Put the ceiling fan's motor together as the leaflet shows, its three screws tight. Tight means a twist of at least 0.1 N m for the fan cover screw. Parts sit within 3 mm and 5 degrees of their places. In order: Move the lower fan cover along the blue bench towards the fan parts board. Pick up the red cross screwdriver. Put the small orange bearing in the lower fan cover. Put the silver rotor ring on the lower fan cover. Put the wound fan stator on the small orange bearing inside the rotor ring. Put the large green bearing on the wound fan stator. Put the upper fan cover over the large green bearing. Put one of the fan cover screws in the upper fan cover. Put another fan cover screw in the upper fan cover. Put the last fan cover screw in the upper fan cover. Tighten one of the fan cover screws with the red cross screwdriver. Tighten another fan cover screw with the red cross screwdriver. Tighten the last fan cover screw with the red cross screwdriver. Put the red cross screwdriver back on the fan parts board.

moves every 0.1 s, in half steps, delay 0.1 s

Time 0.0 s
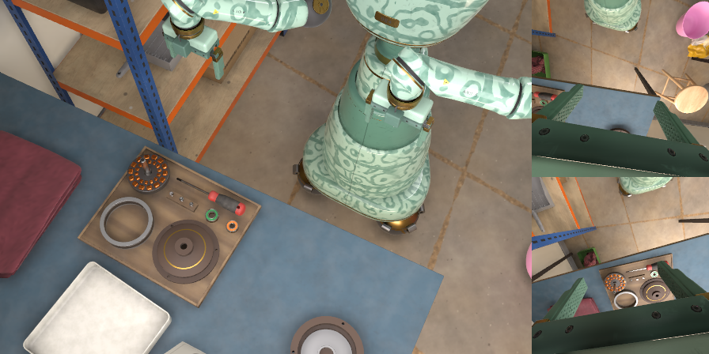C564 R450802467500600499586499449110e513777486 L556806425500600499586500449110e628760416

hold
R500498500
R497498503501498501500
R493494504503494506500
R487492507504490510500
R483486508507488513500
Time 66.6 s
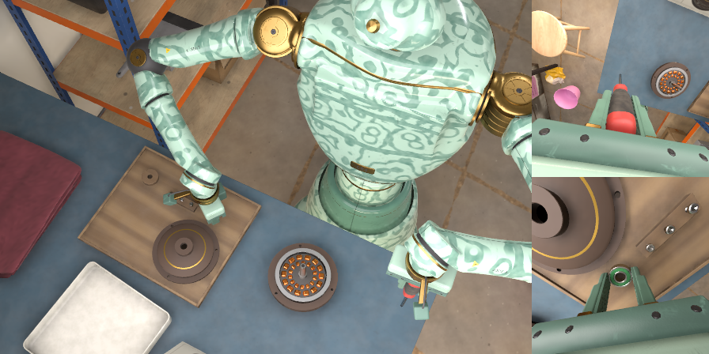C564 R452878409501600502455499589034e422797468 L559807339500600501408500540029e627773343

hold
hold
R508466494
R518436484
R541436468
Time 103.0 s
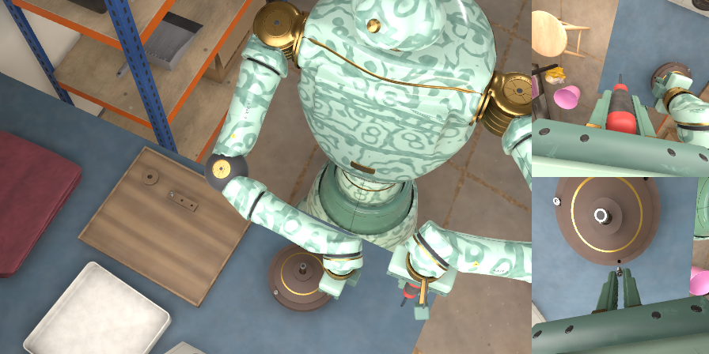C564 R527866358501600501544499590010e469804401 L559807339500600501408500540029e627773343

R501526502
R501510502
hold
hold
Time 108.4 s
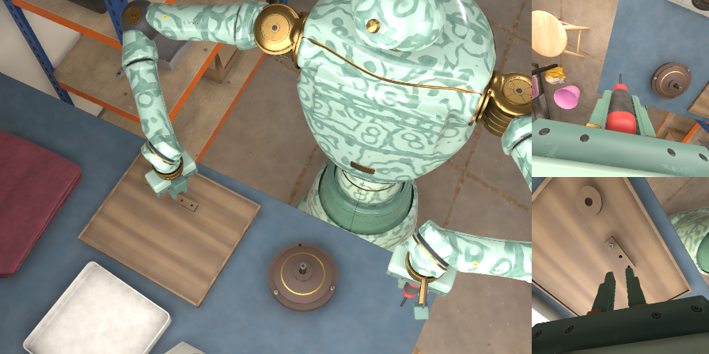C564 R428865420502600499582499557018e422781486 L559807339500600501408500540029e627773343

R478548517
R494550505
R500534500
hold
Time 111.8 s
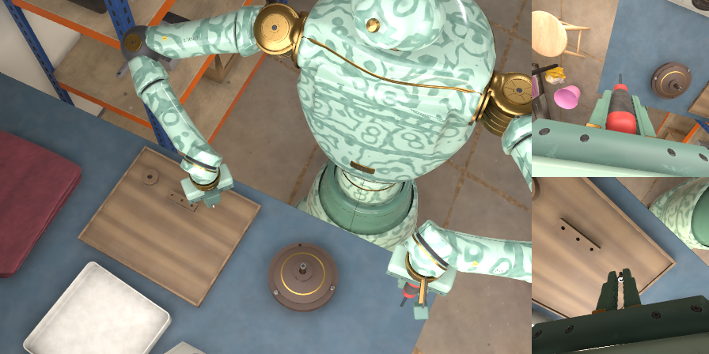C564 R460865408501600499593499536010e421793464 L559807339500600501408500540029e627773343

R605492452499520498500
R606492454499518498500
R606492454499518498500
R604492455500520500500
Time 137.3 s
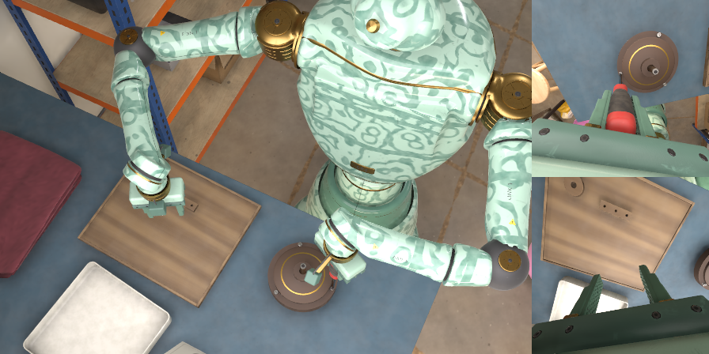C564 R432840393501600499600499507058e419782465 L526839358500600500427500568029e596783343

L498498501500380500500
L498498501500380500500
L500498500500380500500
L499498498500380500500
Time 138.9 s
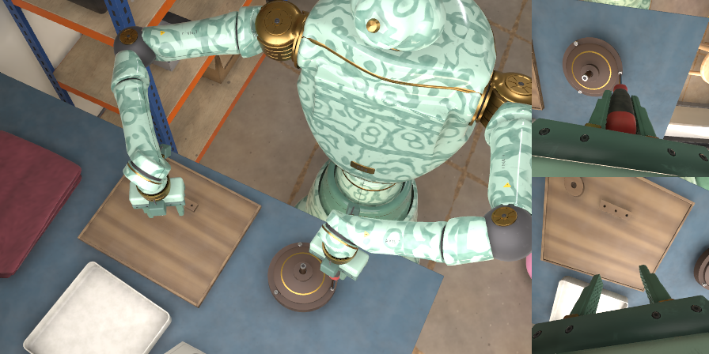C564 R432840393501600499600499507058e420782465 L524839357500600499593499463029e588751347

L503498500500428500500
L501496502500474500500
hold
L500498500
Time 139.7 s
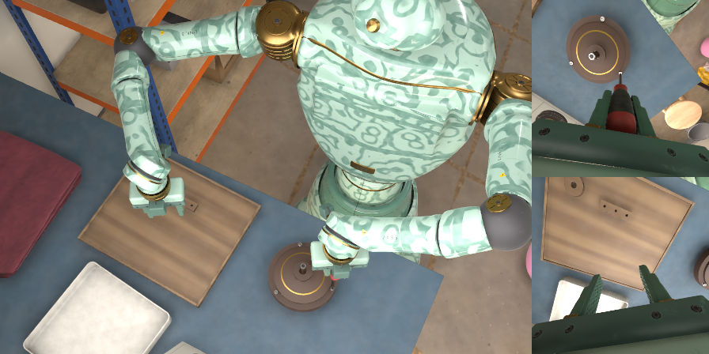C564 R432840393501600499600499507058e419782465 L524840357500600500600500503029e587749348

L498504501500594500500
L500502500500618500500
L500502500500624500500
L500502500500624500500
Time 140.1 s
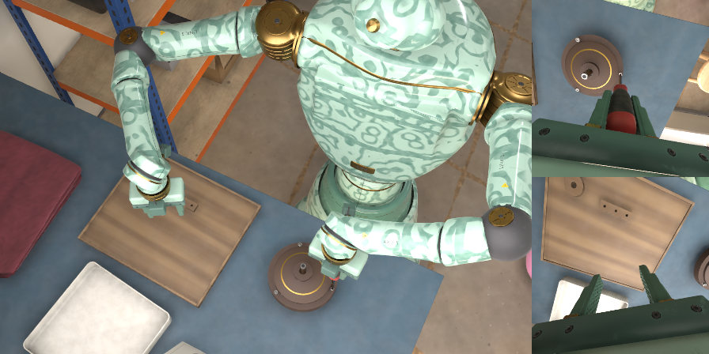C564 R432840393501600499600499507058e420782465 L524840358501600499574499433029e590757345

L500502500500624500500
L501502502500624500500
L500502503500624500500
L501502502501624502500
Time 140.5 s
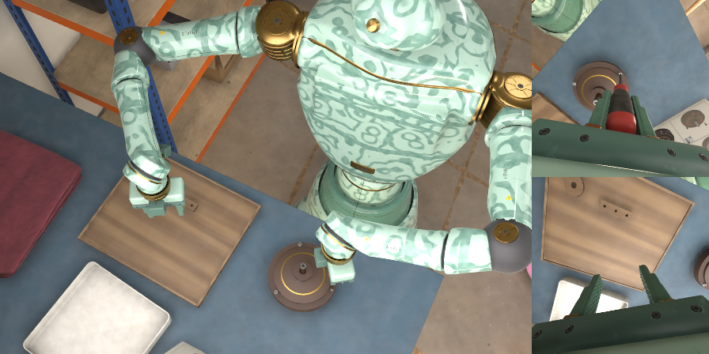C564 R432840393501600499600499507058e420782465 L524840359500600499482499402029e592765343

L501502502501624502500
L501502502501624502500
L501502502500622500500
L501502502500622500500
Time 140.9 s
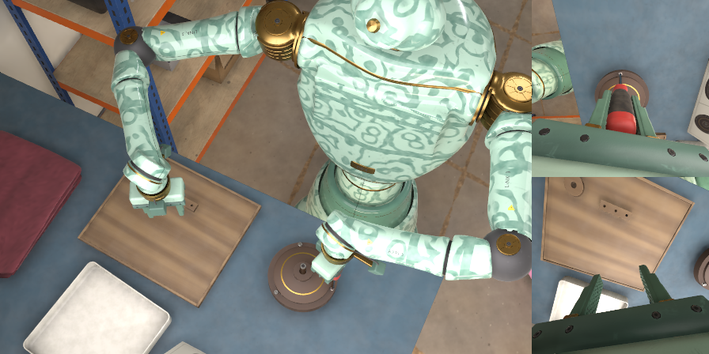C564 R432840393501600499600499507058e419782465 L525840359500600500412500452029e594773342

L501502502500624503500
L503502500501624502500
L503502500501624502500
L501502502500624500500
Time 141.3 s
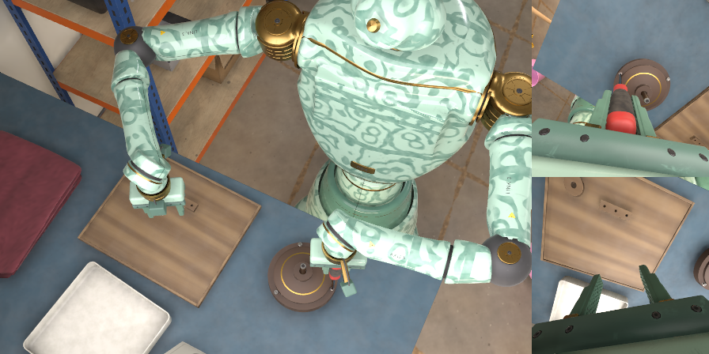C564 R432840393501600499600499507058e419782465 L525840358500600501404500529029e595780342

L501502502498624501500
L503502500501624502500
L503502498501624502500
L502502499501624502500e503546508
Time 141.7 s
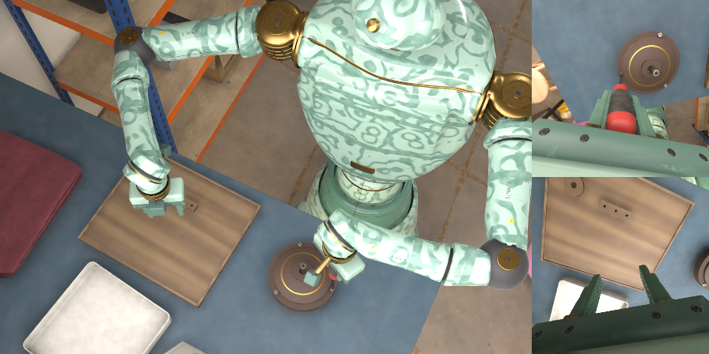C564 R432840393501600499600499507058e419782465 L526840358501600500463500593029e596787343

L502500499500614500500
L500492500
L500486500500500500500
L500486503500440500500
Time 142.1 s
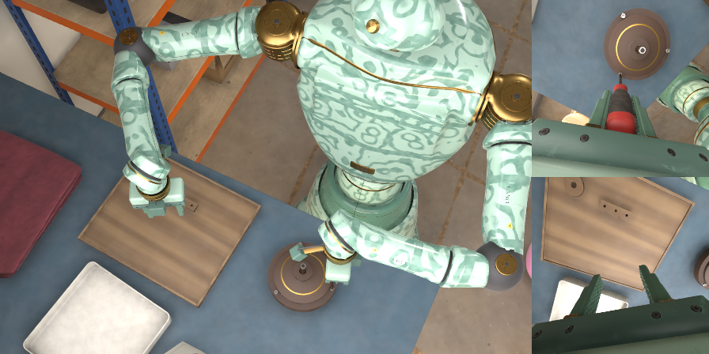C564 R432840393501600499600499507058e419782465 L525839357501600500508500600029e596790344

L500494503500400500500
L500498503500384500500
L500498503500382500500
L501498502500380500500
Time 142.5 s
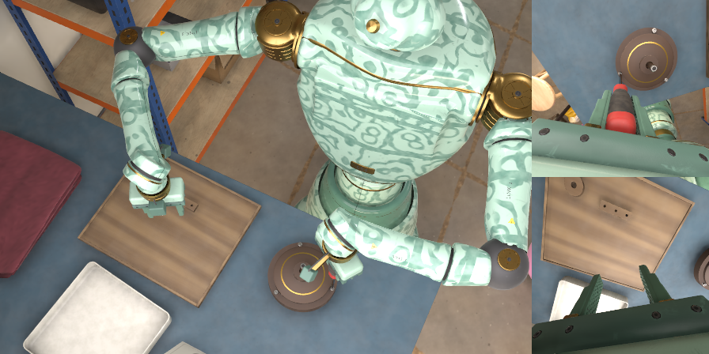C564 R432840393501600499600499507058e419782465 L525839358500600501435500576029e595783343

L498498501500378500500
L498498501500380500500e497472500
L500498500500380500500
L500498500498380501500
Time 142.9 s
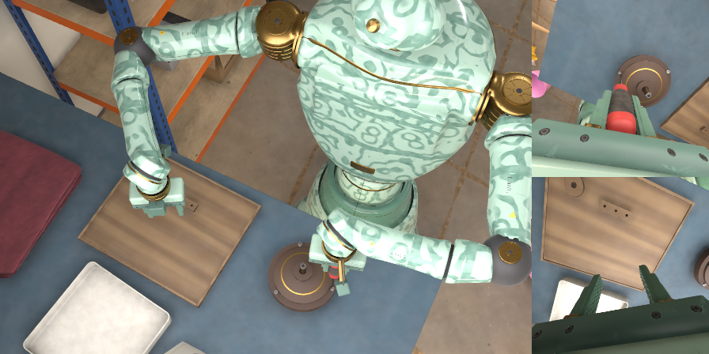C564 R432840393501600499600499507058e420782465 L525839359500600501400500498029e595776342

L500498500500380500500
L500498500500380500500
L500498500500380500500
L500498500500380500500
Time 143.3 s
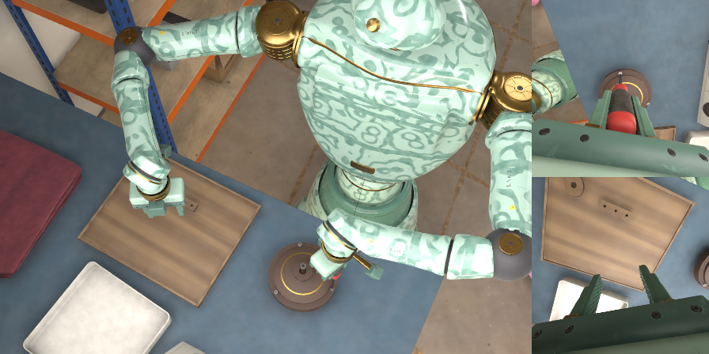C564 R432840393501600499600499507058e420782465 L525839359499600500438499422029e594768343

L502498499500380500500
L502498499500380500500
L502498499500380500500
L502498499500380500500
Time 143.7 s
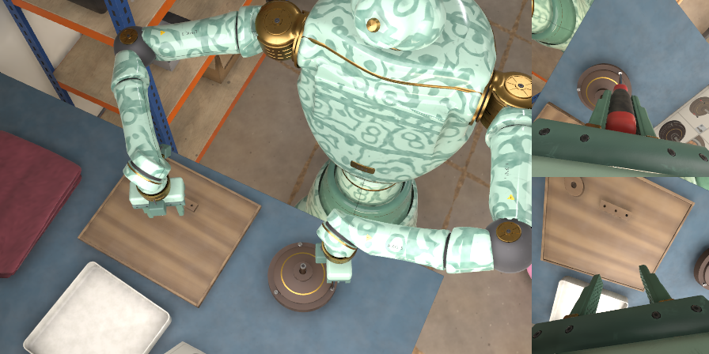C564 R432840393501600499600499507058e420782465 L524839358500600499520499402029e592760344

L502498499500380500500
L502498499500380500500
L501498502501380502500
L501498502501380502500
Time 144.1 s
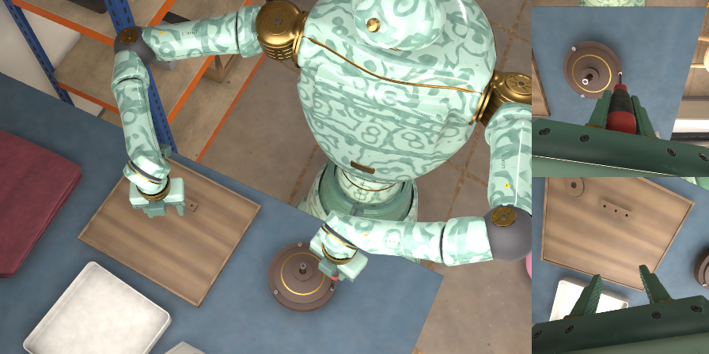C564 R432840393501600499600499507058e420782465 L524839358500600499589499453029e589752346

L501498502500388500500
L503498500500428500500
hold
hold
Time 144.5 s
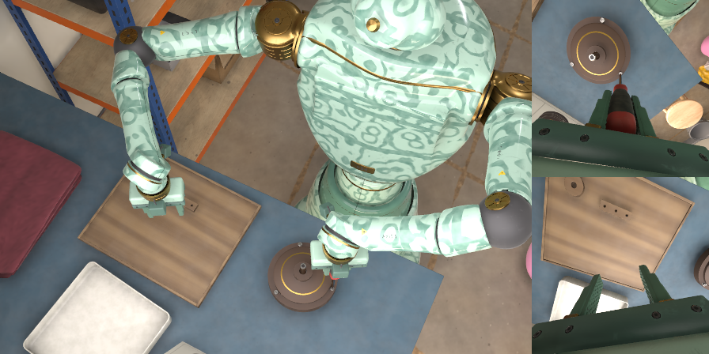C564 R432840393501600499600499507058e420782465 L524839357500600500600500505029e587747349

L500498500
hold
L500506500
L502514499500506500500
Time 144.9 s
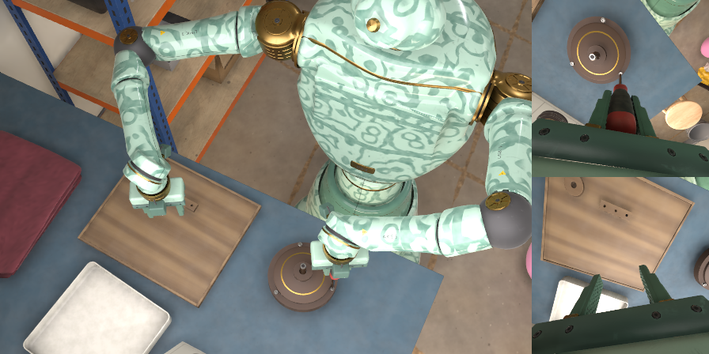C564 R432840393501600499600499507058e420782465 L524840357500600500600500504029e587747349

L503512500500544500500
L501504502500586500500
L498500501498606501500
L500502500500610500500
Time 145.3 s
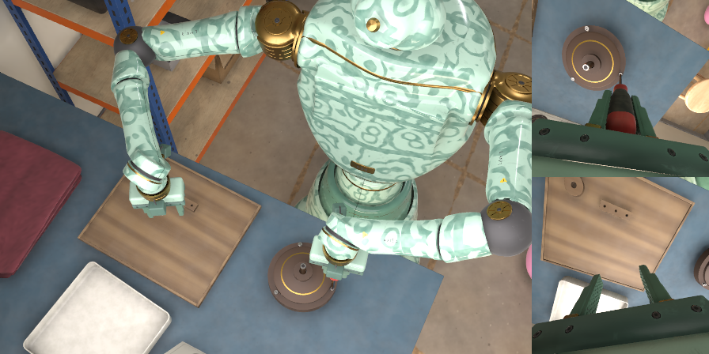C564 R432840393501600499600499507058e420782465 L524840358500600499590500456029e589753346

L500502500500610500500
L500502500500610500500
L501502502500610500500
L501502502498610501500
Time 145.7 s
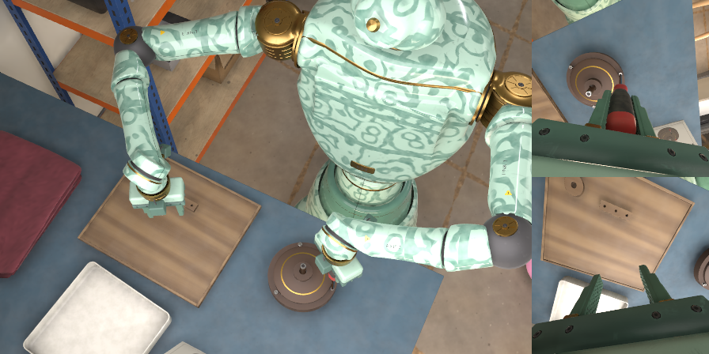C564 R432840393501600499600499507058e420782465 L524841358500600500530500405029e591761344

L501502502498610501500
L500502503499610498500
L498502501499612498500
L501500502500610500500
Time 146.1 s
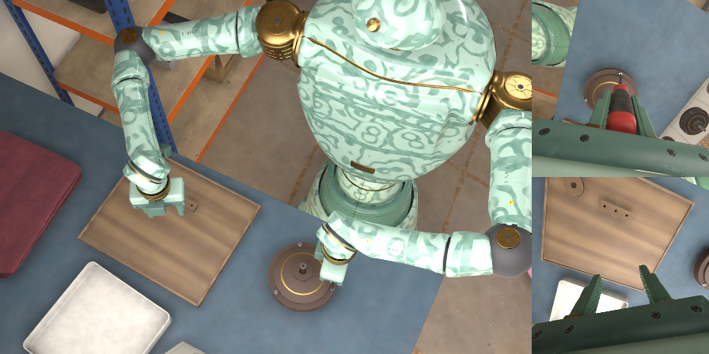C564 R432840393501600499600499507058e420782465 L524841359500600500452500412029e593768343

L501500502500610503500
L501500502498608501500
L500500500498596501500
L502500499500582500500
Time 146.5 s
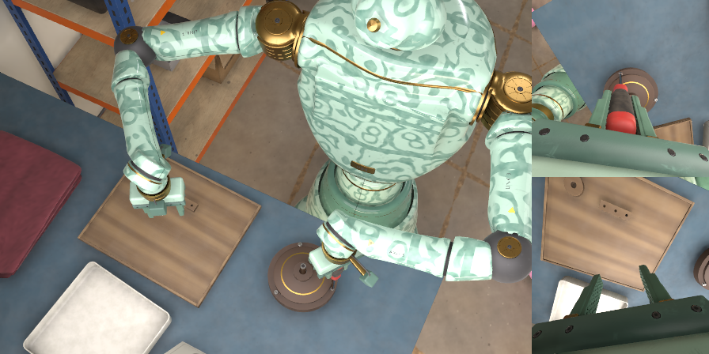C564 R432840393501600499600499507058e420782465 L525841359500600500405500469029e594774342

L502500499500572500500
L502500499498570501500
L503500500498572501500
L502500499498568501500
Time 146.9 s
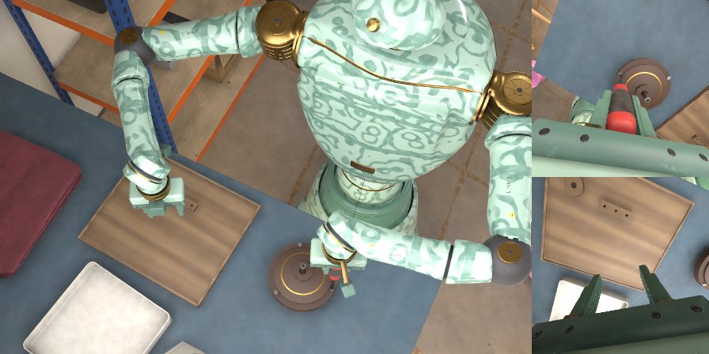C564 R432840393501600499600499507058e420782465 L526841358500600501404500527029e595779342

L500500500498544501500
hold
hold
hold
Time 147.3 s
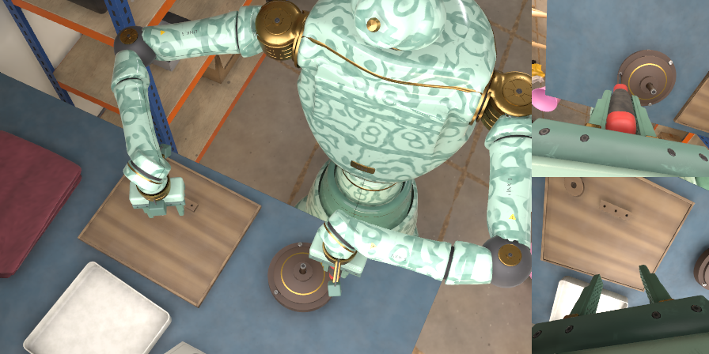C564 R432840393501600499600499507058e420782465 L526841358500600501408500539029e595780342

L500492500498486501500
L500480500498472501500
L494460505500466500500
L488450514500462500500
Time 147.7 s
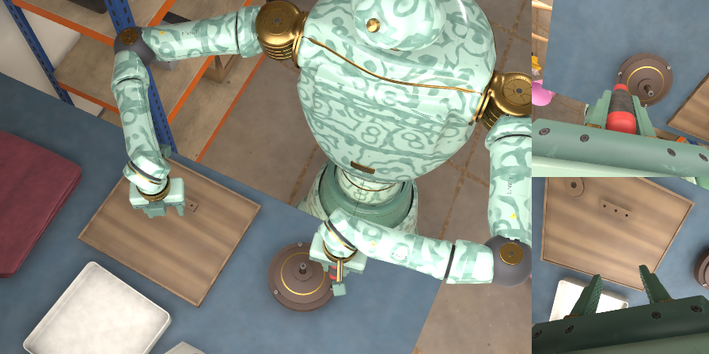C564 R432840393501600499600499507058e420782465 L525837358500600500403500524029e595776342

L484460525500440500500
L480482533500416500500
L476496538503402500500
L475500540501400502500
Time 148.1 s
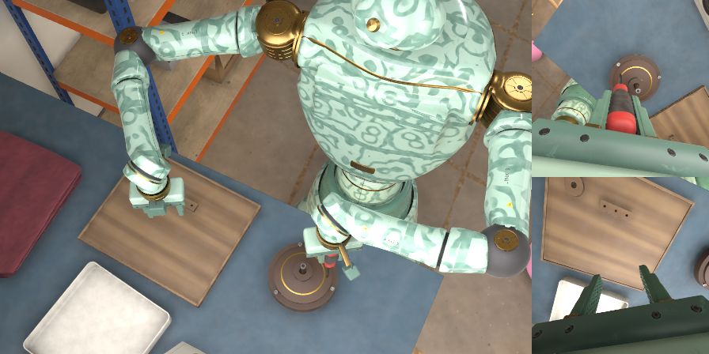C564 R432840393501600499600499507058e420782465 L521832365499600500405499469029e589766344

L475502540500400500500
L475502540500398500500
L473500541501398502500
L473502541501400502500
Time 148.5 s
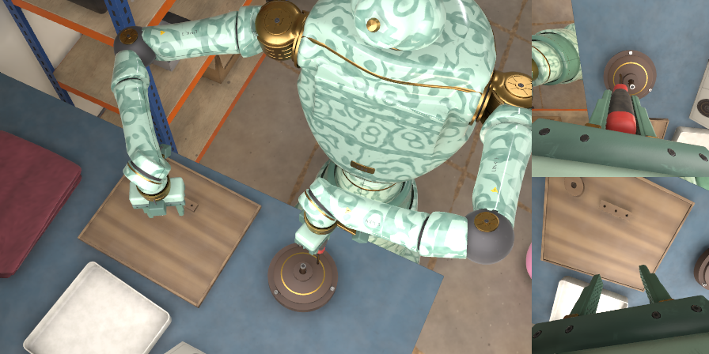C564 R432840393501600499600499507058e420782465 L515833373499600500451499413029e580758348

L473502541501400502500
L473504541500398500500
L475504539500398500500
L478506534500404500500
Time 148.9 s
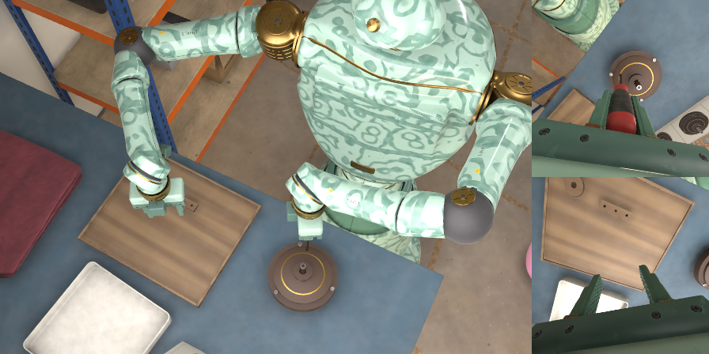C564 R432840393501600499600499507058e420782465 L508834382500600499530499405029e570750355

L485514524500432503500
L491522515500462503500
L498516507500486500500
L500506503500496500500
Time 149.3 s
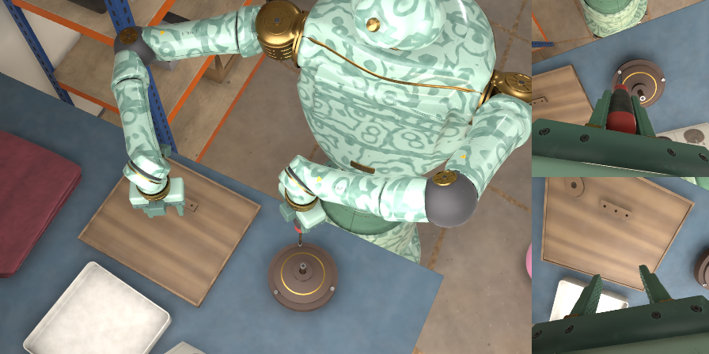C564 R432840393501600499600499507058e420782465 L506837385499600499553499415029e565748359

hold
hold
L501498502
L501498504
hold
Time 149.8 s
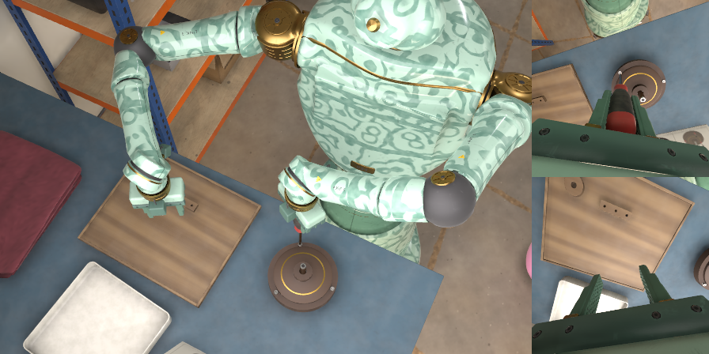C564 R432840393501600499600499507058e420782465 L506837385499600499554499416029e565748359

L500498503
hold
hold
L501508502
L500516503500508500500
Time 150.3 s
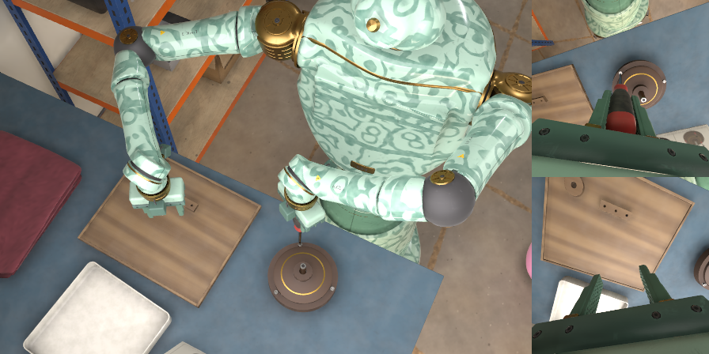C564 R432840393501600499600499507058e420782465 L506837386499600498554499416029e565749359

L500512503500548500500
L501504502500594500500
L500502500503616500500
L500500500502622499500
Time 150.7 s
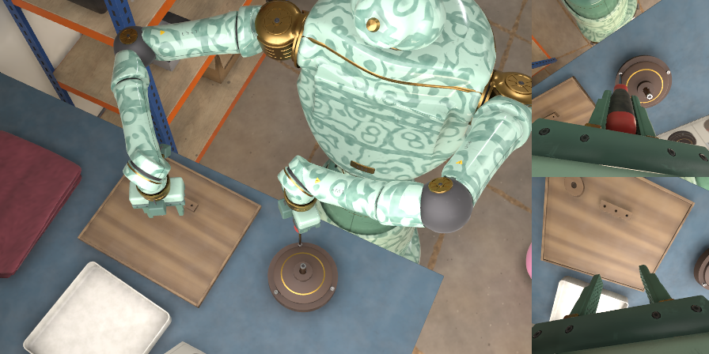C564 R432840393501600499600499507058e420782465 L506840386499600499511499401029e566756356

L500500500500622500500
L501500502501620502500
L501500502501620502500
L500500503501622502500
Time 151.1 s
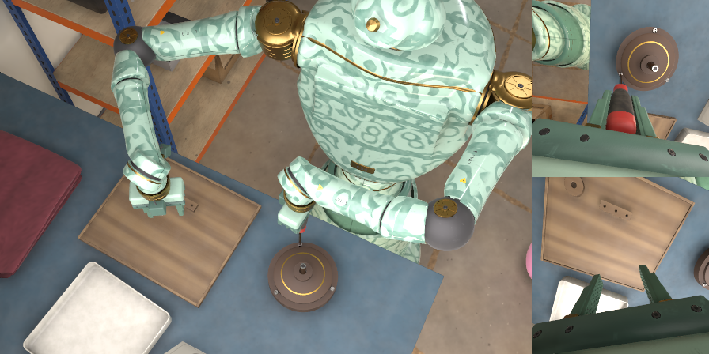C564 R432840393501600499600499507058e420782465 L507840386499600500430500428029e568766353

L498500501501622502500
L500500500501620502500
L501500502501620502500
L501500502501622502500
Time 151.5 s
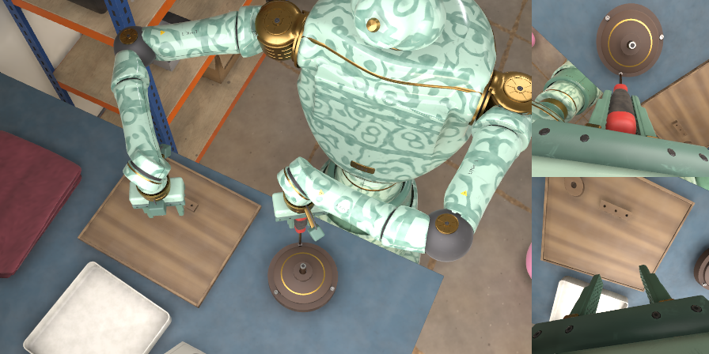C564 R432840393501600499600499507058e420782465 L507840386500600501400500509029e569775351

L500500503501622502500
L500500503501622502500
L500500503501622502500
L500500500501620502500
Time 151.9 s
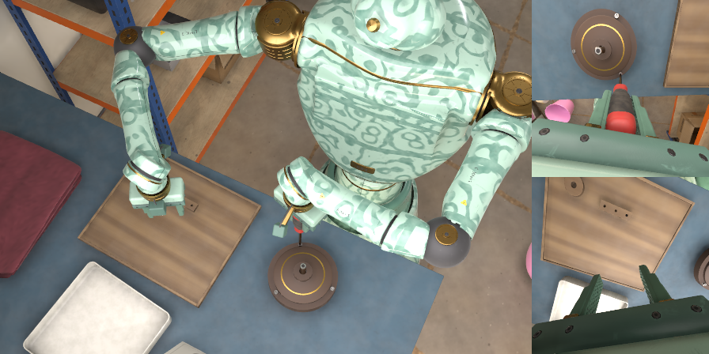C564 R432840393501600499600499507058e420782465 L507840385502600500444501583029e570782352

L500500500503620500500
L500498500503612500500
L501490502
L501484502501500502500
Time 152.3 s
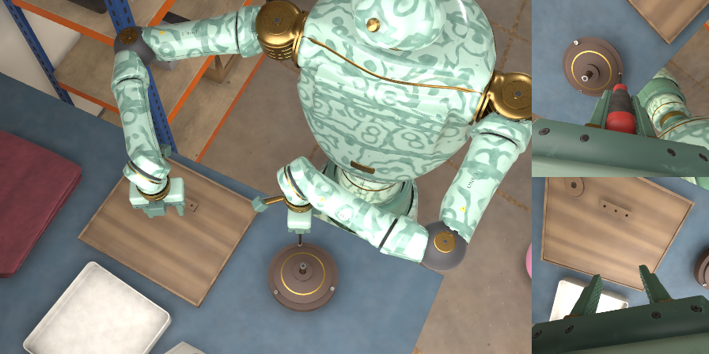C564 R432840393501600499600499507058e420782465 L507840385502600500521500598029e570788353

L501486502501440502500e501478494
L501496502500400500500e498470494
L501498502500382500500
L500498503500380500500
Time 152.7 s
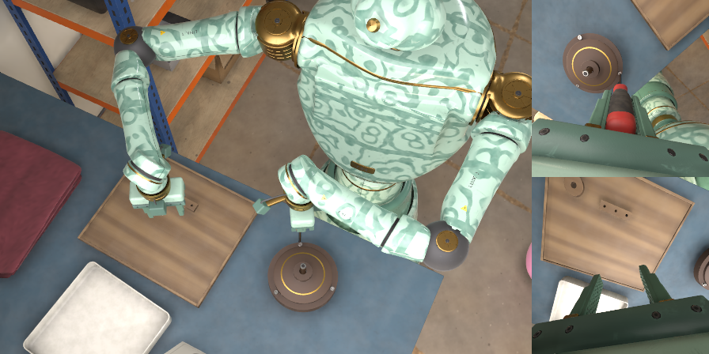C564 R432840393501600499600499507058e419782465 L507838385501600501473499596029e570782351

L501498502500380500500
L501498502500380500500
L500498500500380500500
L500498500500380500500
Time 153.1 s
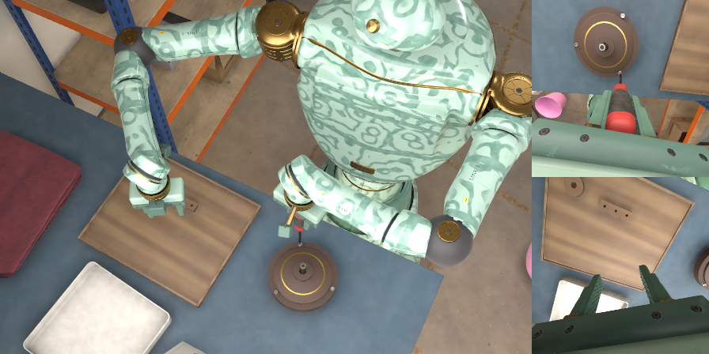C564 R432840393501600499600499507058e419782465 L507838386500600501405499530029e570773351

L500496500500380500500
L500496500500380500500
L500498500500380500500
L502498499500380500500
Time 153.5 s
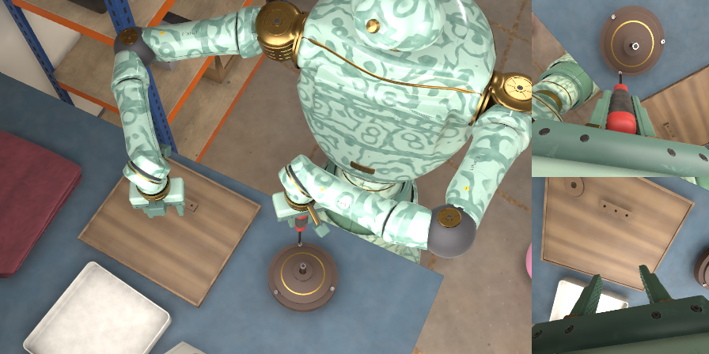C564 R432840393501600499600499507058e419782465 L507837386499600501410499456029e568763353

L502498499500380500500
L500498500500378500500
L500498500500380500500
L500498500500380500500
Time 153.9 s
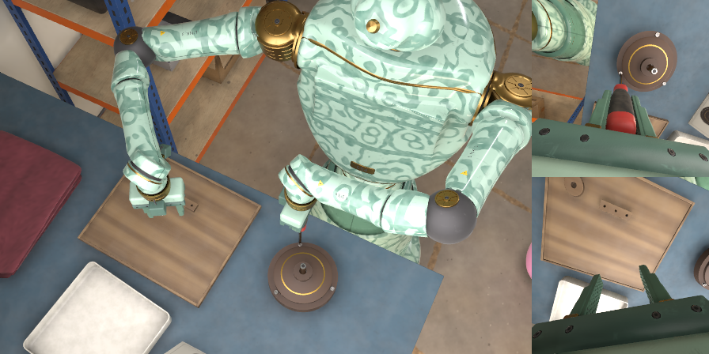C564 R432840393501600499600499507058e419782465 L506838386499600499488499401029e566753356

L501500502501380502500
L501500502501380502500
L501498502500380500500
L500496500500380500500e488470524
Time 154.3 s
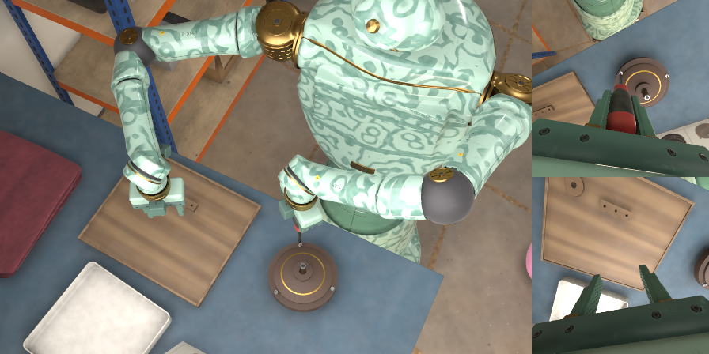C564 R432840393501600499600499507058e419782465 L506838386499600499561499420029e563744363

L500496500500380500500e496488511
L503498500500388500500e498496504
L503500500500428500500e498498501
hold
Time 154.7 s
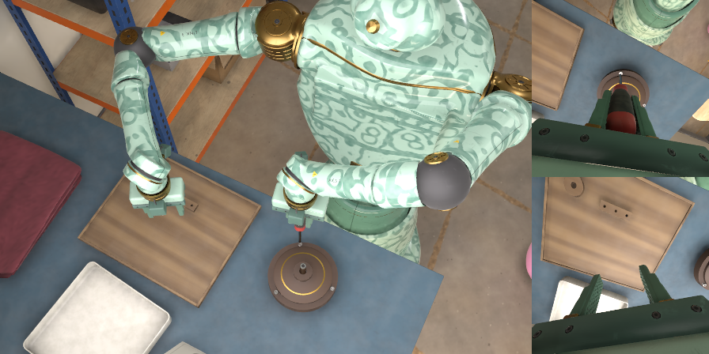C564 R432840393501600499600499507058e419782465 L506838385501600499599499490029e562742364

hold
hold
L500508500500500500500
L500514500500508500500
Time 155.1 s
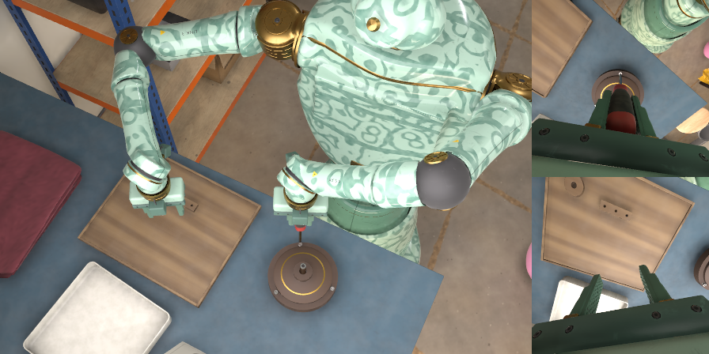C564 R432840393501600499600499507058e420782465 L506838385501600499600499495029e562743364

L501512502500550500500
L501504502500594500500
L501502502501618502500
L500502500503622500500
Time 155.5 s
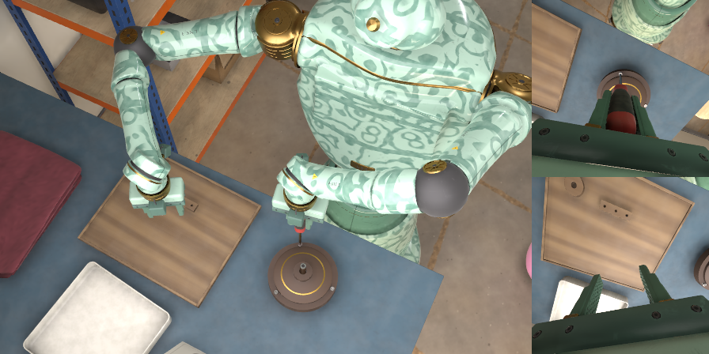C564 R432840393501600499600499507058e420782465 L506840386500600498587499451029e564749359

L500502500502622499500
L498500501502624499500
L501500502501624502500
L501500502501622502500
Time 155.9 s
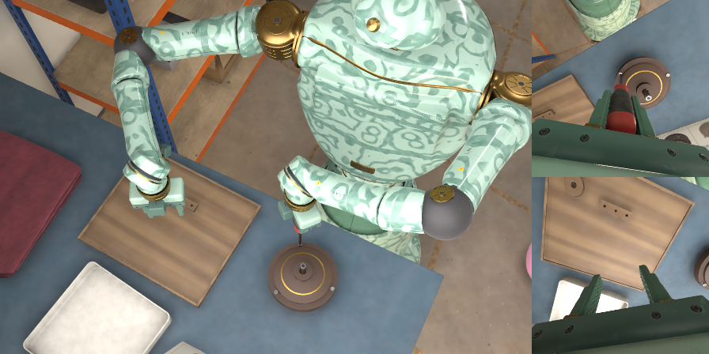C564 R432840393501600499600499507058e420782465 L506840386499600499504499400029e567760354

L501500502501622502500
L498500501502624499500
L500500500500624500500
L501500502501622502500
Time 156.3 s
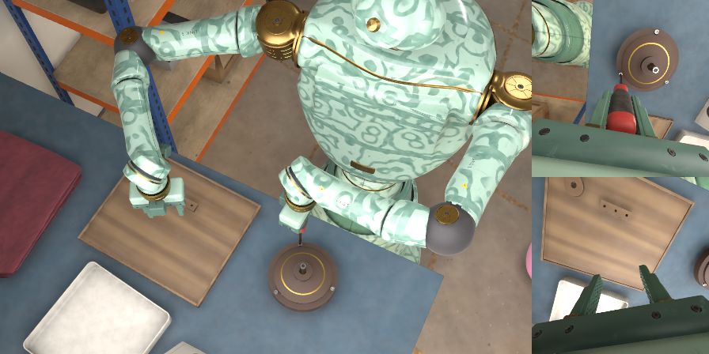C564 R432840393501600499600499507058e420782465 L507840386500600500425500434029e569769352

L503500500501622502500
L501500502501622502500
L500500500500624500500
L500500500500624500500e503548500
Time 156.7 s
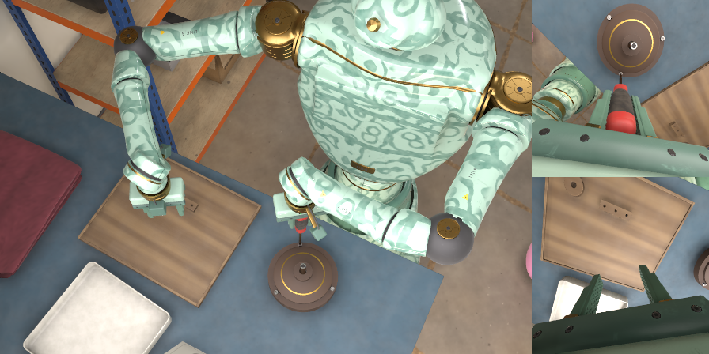C564 R432840393501600499600499507058e420782465 L507840386500600501400500506029e570777351

L500500500501622502500
L502500499501622502500
L500500500501622502500
L501500502501624502500
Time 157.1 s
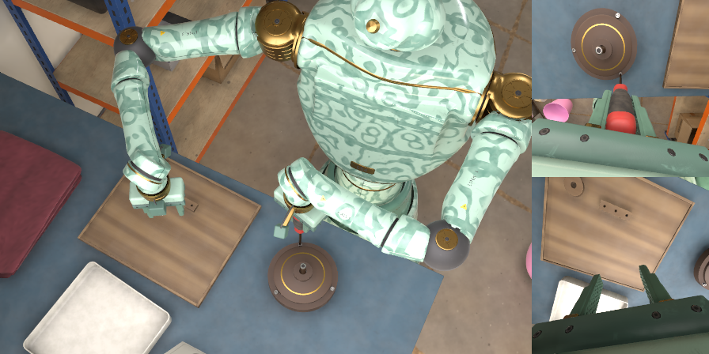C564 R432840393501600499600499507058e419782465 L507840385501600501443500582029e570786352

L501500502500624500500e502544509
L501500502500612500500e501542512
L501492502
L501486502501500502500
